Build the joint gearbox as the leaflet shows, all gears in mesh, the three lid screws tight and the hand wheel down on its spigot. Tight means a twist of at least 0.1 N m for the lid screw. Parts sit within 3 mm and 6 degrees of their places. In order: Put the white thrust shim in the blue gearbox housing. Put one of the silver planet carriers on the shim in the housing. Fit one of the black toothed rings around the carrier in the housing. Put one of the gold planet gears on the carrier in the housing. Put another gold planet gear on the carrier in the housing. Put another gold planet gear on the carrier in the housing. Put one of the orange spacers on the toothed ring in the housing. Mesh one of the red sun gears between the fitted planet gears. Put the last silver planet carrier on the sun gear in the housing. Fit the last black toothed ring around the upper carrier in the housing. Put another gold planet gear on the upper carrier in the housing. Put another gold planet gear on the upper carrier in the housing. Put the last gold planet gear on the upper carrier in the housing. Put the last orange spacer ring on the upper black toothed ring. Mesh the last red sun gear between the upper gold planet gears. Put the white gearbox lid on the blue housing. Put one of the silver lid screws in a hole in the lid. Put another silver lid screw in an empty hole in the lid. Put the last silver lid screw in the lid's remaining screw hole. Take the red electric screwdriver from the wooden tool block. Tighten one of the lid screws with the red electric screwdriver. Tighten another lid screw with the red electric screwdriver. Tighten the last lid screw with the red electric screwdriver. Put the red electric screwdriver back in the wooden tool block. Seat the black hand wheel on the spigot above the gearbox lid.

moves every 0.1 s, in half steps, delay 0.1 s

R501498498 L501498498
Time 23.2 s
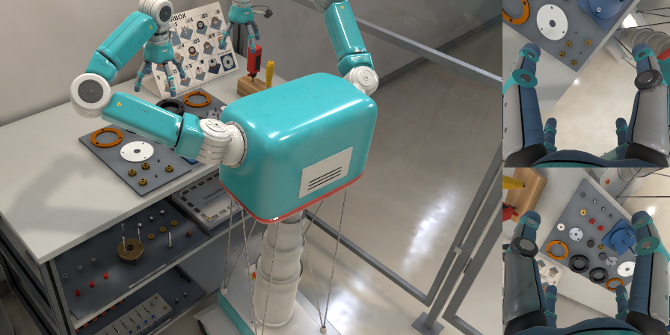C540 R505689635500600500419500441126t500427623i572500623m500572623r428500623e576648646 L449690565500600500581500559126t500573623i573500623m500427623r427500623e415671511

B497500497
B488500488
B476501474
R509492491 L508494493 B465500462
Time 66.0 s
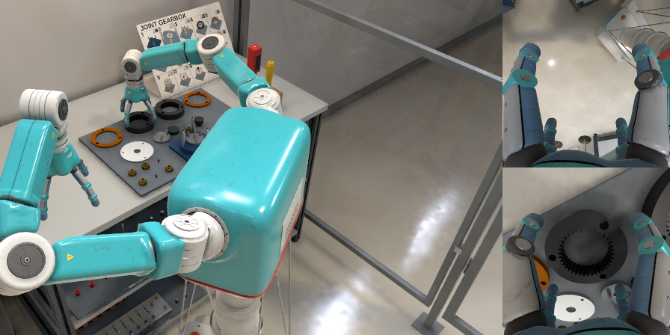C540 R416764630500600500590500457126t500431623i570500623m500569623r430500623e485692619 L415690446500600500533500594126t500573623i573500623m500427623r427500623e418671382

hold
hold
R500512500
R500526500
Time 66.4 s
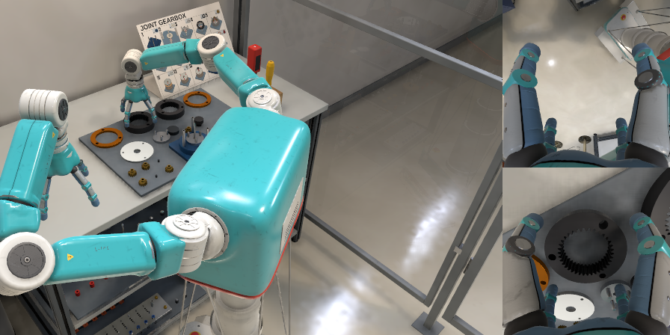C540 R416765630500600500590500457126t500431623i570500623m500569623r430500623e485693619 L415690446500600500533500594126t500573623i573500623m500427623r427500623e418671382

R501526498
R502518501
R502508501
hold
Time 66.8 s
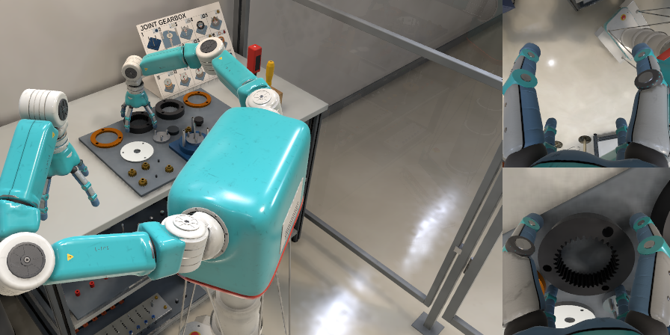C540 R416770630500600500590500457126t500431623i570500623m500569623r430500623e484695619 L415690446500600500533500594126t500573623i573500623m500427623r427500623e418671382

hold
Rt500504500i495500500m500495500r505500500
Rt500512500i488500500m500487500r512500500
Ri488500500r512500500
Rt500502501i496500501m500496501r504500501
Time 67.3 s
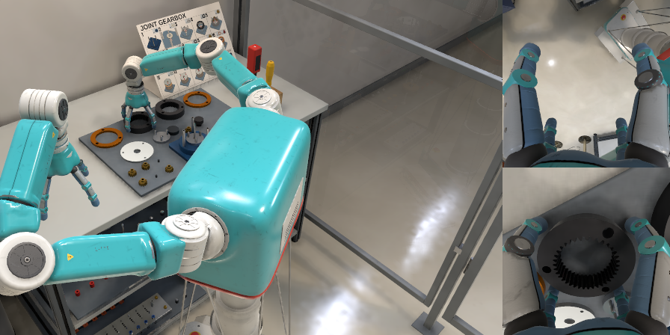C540 R416771630500600500590500457108t500440623i561500623m500561623r439500623e484695619 L415690446500600500533500594126t500573623i573500623m500427623r427500623e418671382

Rt500504501i491500502m500490502r510500502
Rt500510502i484500503m500482503r517500503
Rt500511501i483500502m500481502r518500502
hold
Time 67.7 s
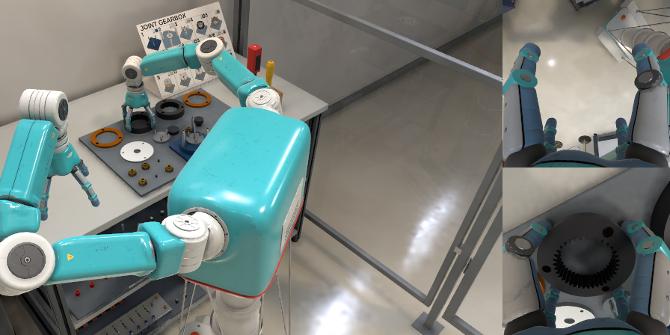C540 R416770630500600500590500457107t500440624i560500624m500560624r440500624e484695619 L415690446500600500533500594126t500573623i573500623m500427623r427500623e418671382

R503492499
R501466498e504480500
R501434498e509462500
R501414498e507456499
R501410498
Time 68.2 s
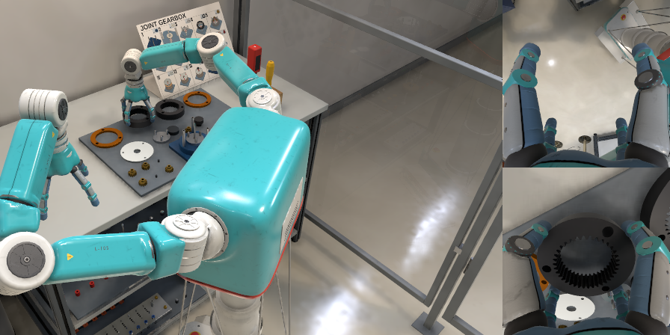C540 R416759630500600500590500457107t500440624i560500624m500560624r440500624e486689619 L415690446500600500533500594126t500573623i573500623m500427623r427500623e418671382

R501408498
R504410497500498500500
R521420488500492500500
R544436477500488500500
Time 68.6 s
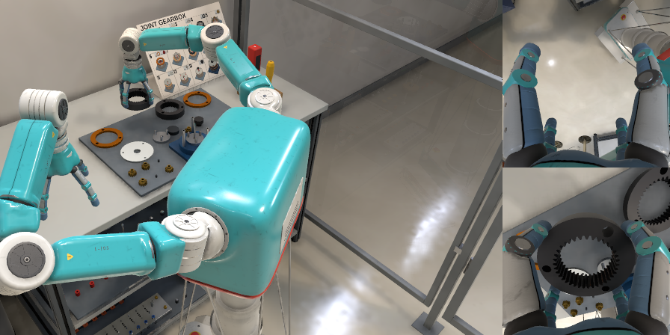C540 R418741629500600500591500459106t500440624i560500624m500560624r440500624e489680619 L415690446500600500533500594126t500573623i573500623m500427623r427500623e418671382

R566462463500486500500
R580486452500486500500
R589496447500486500500
R592498446498486499500
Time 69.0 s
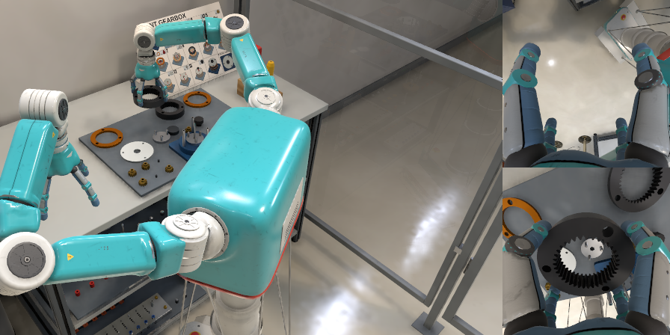C540 R434737620500600501595500469106t500440624i560500624m500560624r440500624e506675624 L415690446500600500533500594126t500573623i573500623m500427623r427500623e418671382

R592498446498486499500
R592498446498486499500
R591494448498486499500
R592494451500486500500
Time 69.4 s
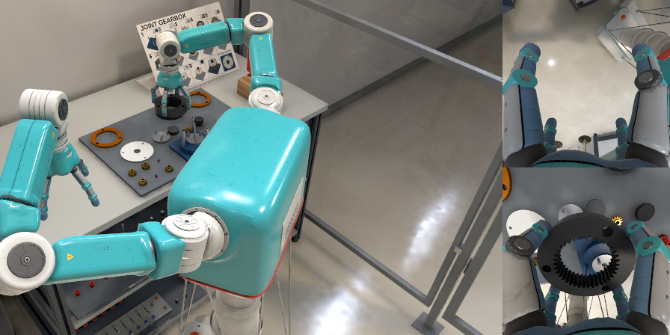C540 R454737608500600500598500480106t500440624i560500624m500560624r440500624e524675626 L415690446500600500533500594126t500573623i573500623m500427623r427500623e418671382

R584498453500486500500
R571506458498488499500
R546518473499490497500
R521526488499492497500
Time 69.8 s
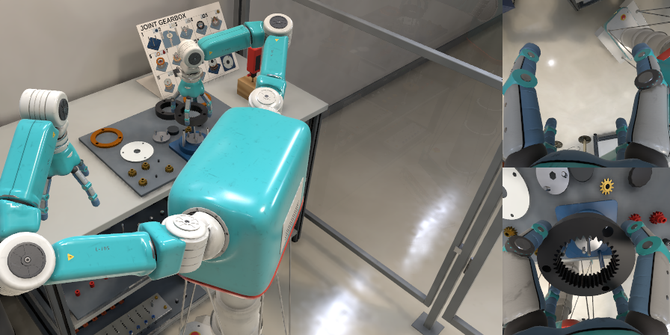C540 R469739600500600500599500489107t500440624i560500624m500560624r440500624e536675626 L415690446500600500533500594126t500573623i573500623m500427623r427500623e418671382

R506522496
R503510499
R503504499
R501504498
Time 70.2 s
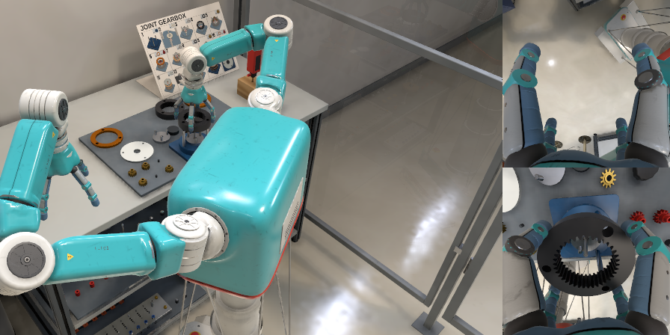C540 R470744599501600500600499491106t500440624i560500624m500560624r440500624e536676626 L415690446500600500533500594126t500573623i573500623m500427623r427500623e418671382

R501502498
hold
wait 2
R500500500
R501504498500502500500
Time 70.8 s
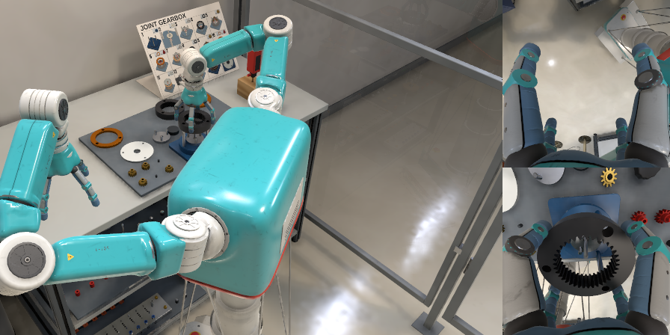C540 R470744599501600500600499491106t500440624i560500624m500560624r440500624e535676626 L415690446500600500533500594126t500573623i573500623m500427623r427500623e418671382

R501506498
R501506498
R503506499
R503508499
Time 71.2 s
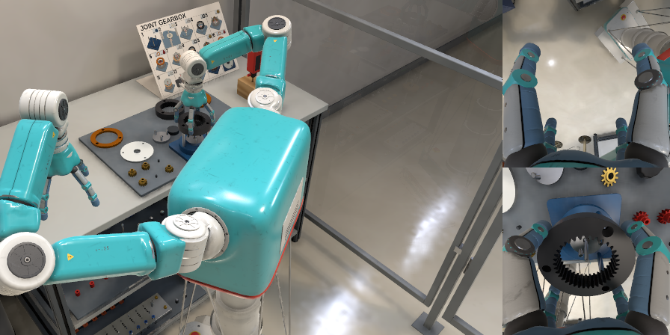C540 R470747599501600500600499490107t500440624i560500624m500560624r440500624e535677626 L415690446500600500533500594126t500573623i573500623m500427623r427500623e418671382

R500508500
R500506500
R503506499e498494499
R501508498
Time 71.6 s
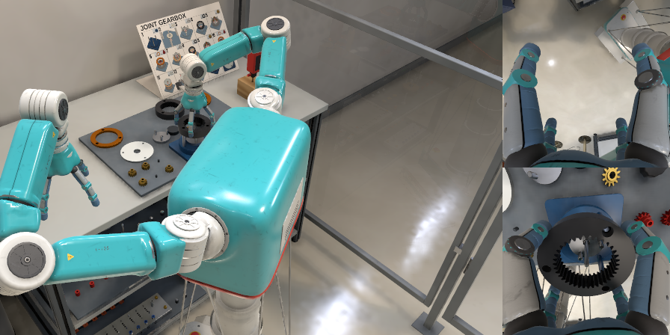C540 R470749599501600500599499490106t500440624i560500624m500560624r440500624e534677626 L415690446500600500533500594126t500573623i573500623m500427623r427500623e418671382

R500506500
R500506500
R501506498
R503506499
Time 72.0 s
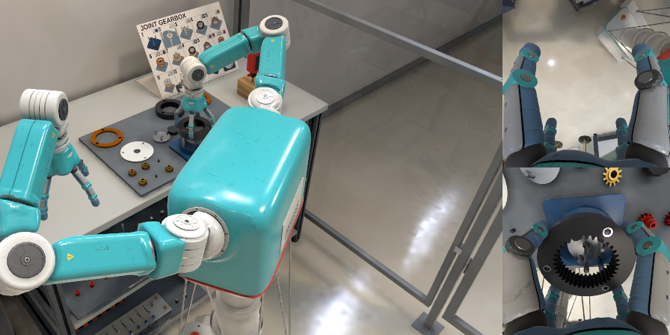C540 R470752599501600500600499490106t500440624i560500624m500560624r440500624e533677627 L415690446500600500533500594126t500573623i573500623m500427623r427500623e418671382

R503506499
R501506498
R501506498
R503506499
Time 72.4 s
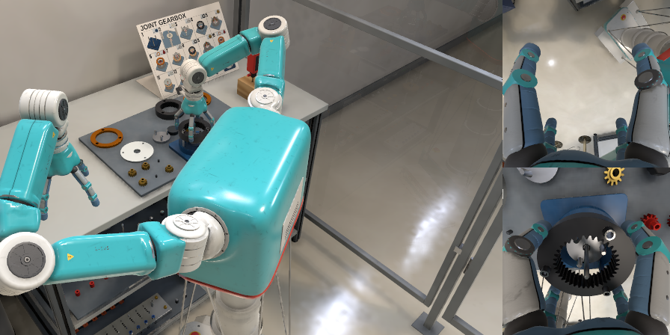C540 R470754599501600500600499490106t500440624i560500624m500560624r440500624e532677627 L415690446500600500533500594126t500573623i573500623m500427623r427500623e418671382

R503506499
R503506499
R503506499
R503508499
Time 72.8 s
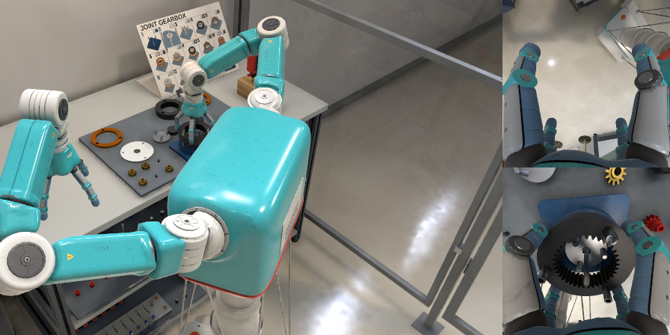C540 R470757599501600500599499490106t500440624i560500624m500560624r440500624e532678627 L415690446500600500533500594126t500573623i573500623m500427623r427500623e418671382

R501508498
R501506498
R503506499
R502506501
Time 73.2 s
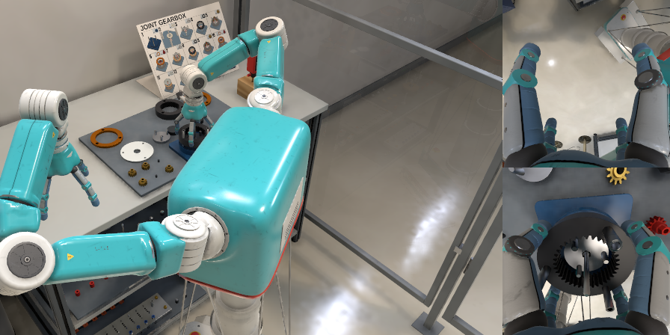C540 R470759599501600500599499490106t500440624i560500624m500560624r440500624e531679627 L415690446500600500533500594126t500573623i573500623m500427623r427500623e418671382

R502504501
R501502498
R501504498
R501504498
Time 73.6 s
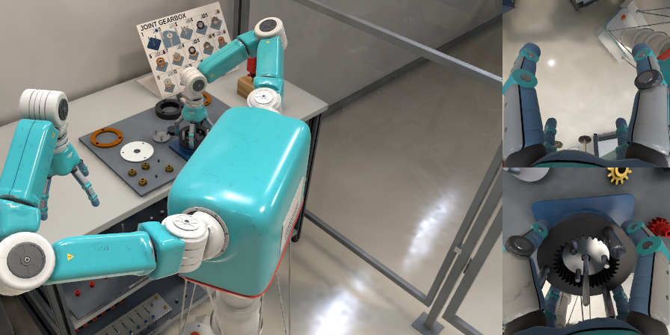C540 R470761599501600500600499490106t500440624i560500624m500560624r440500624e530679628 L415690446500600500533500594126t500573623i573500623m500427623r427500623e418671382

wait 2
R502496501t500508501i488500501m500488501r512500501
Rt500503501i496500501m500496501r504500501
Rt500499500i501500500m500501500r499500500
Rt500498500i502500500m500502500r498500500
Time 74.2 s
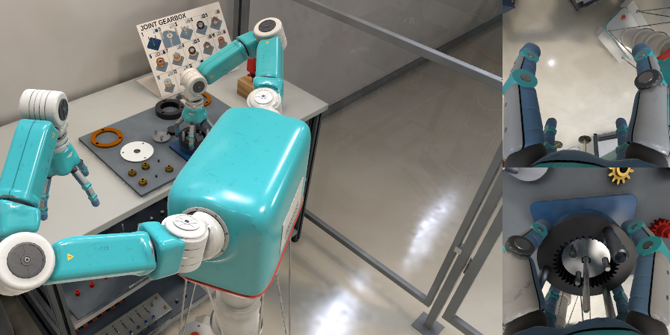C540 R470762599501600500600499490113t500437624i563500624m500563624r437500624e530679628 L415690446500600500533500594126t500573623i573500623m500427623r427500623e418671382

Rt500497500i503500500m500503500r497500500
Rt500496500i504500500m500504500r496500500
Rt500495500i504500500m500504500r496500500
R501498498t500496499i503500499
Rt500498499i502500499m500502499r498500499
hold
R502490501
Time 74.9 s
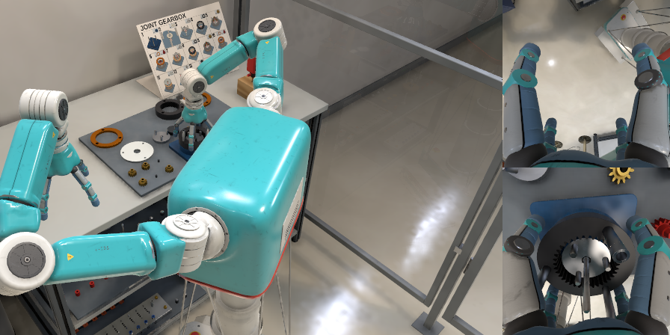C540 R470762599501600500600499490121t500432623i567500623m500567623r433500623e530679628 L415690446500600500533500594126t500573623i573500623m500427623r427500623e418671382

R503464499i501500500
R503434499t500506500i496500500m500496500r504500500
R503418499t500513500i488500500m500488500r512500500
R500418504500502500500m500488500r512500500
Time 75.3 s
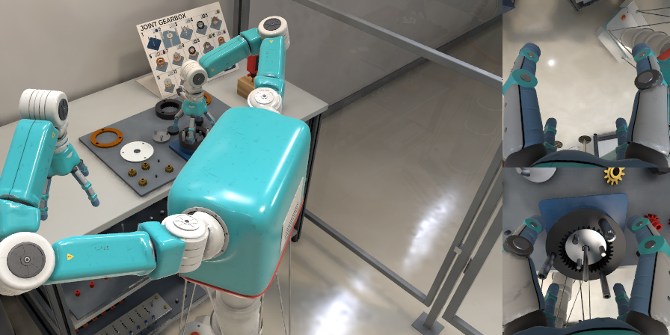C540 R471750599500600500600500490111t500438623i563500623m500563623r437500623e534677626 L415690446500600500533500594126t500573623i573500623m500427623r427500623e418671382

R493432530500506500500t500508500i489500500m500488500r512500500
R482452558500508500500t500504500i489500500m500488500r512500500
R473474580500510500500t500504500i488500500m500488500r512500500
R471494590500510500500t500505500i489500500m500488500r512500500
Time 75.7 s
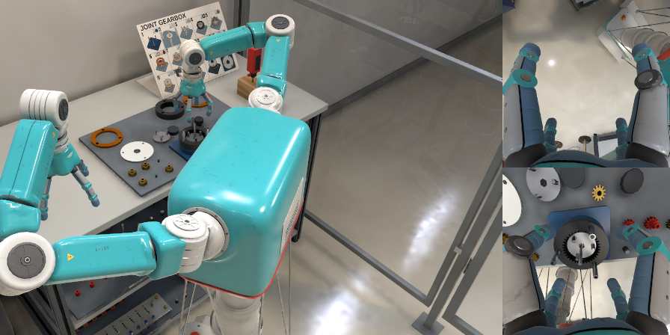C540 R467740610500600500599500484088t500447623i549500623m500548623r452500623e537676626 L415690446500600500533500594126t500573623i573500623m500427623r427500623e418671382

R475518577502510501500t500507500i488500500m500488500r512500500
R482540556502508501500t500508500i488500500m500488500r512500500
R493552530t500509500i488500500m500488500r512500500
R501560512502502501500t500509500i488500500m500488500r512500500e488506503
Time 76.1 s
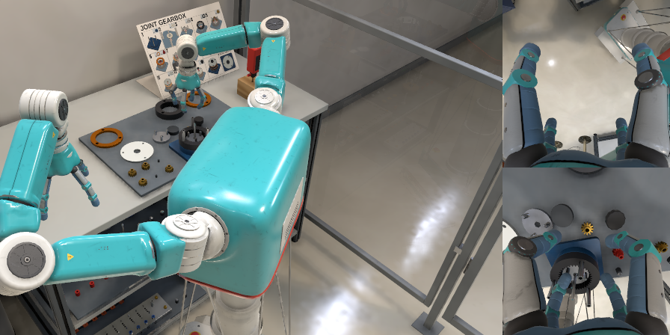C540 R462748623500600500598500479065t500456623i535500623m500534623r465500623e533678627 L415690446500600500533500594126t500573623i573500623m500427623r427500623e418671382

R502562501t500512500i488500500m500489500r511500500
R501560498t500512500i494500500m500495500r505500500
R503556499t500512500i495500500m500496500r504500500
R502546501t500502499i496500499m500496499r504500499
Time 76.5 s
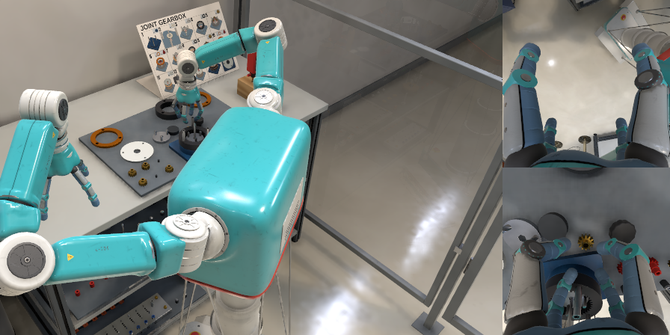C540 R463762623500600500598500478042t500470623i526500624m500525623r474500623e529680628 L415690446500600500533500594126t500573623i573500623m500427623r427500623e418671382

R502524501t500504498i490500497m500490497r510500497
Rt500501500i498500500m500499500r501500500
Rt500506499i494500498m500495498r505500498
R501496498t500509498i491500496m500491496r509500496
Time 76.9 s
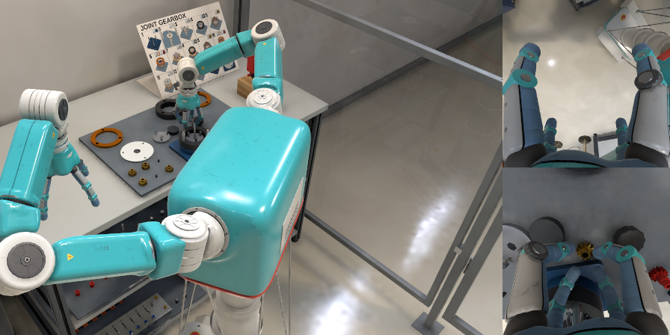C540 R463765623500600500598500478033t500474622i520500622m500520622r480500622e528681628 L415690446500600500533500594126t500573623i573500623m500427623r427500623e418671382

R500498500t500501501i506500501m500505501r495500501
R497504501
R496510503m500510503
R496512503
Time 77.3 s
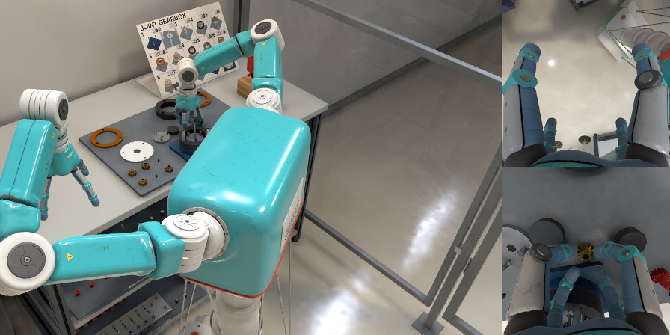C540 R462767624500600500598500478035t500475623i524500623m500524623r476500623e527682628 L415690446500600500533500594126t500573623i573500623m500427623r427500623e418671382

R500512500t500499500
R501506498
Rr499500500
hold
